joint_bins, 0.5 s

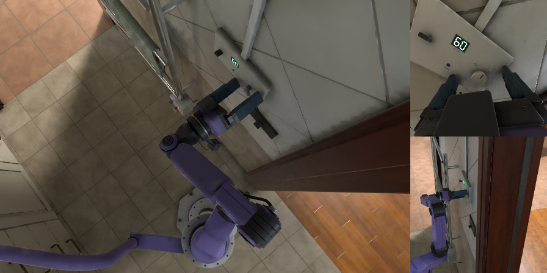R joints 26 -79 -12 134 -85 98 76, 397 -44 1292, 70 -71 0, -50 -49 71, 94. Camera 157 18 2062, 16 3 -99, 11 -99 -1

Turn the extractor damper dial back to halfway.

118 121 126 129 137 142 128 255
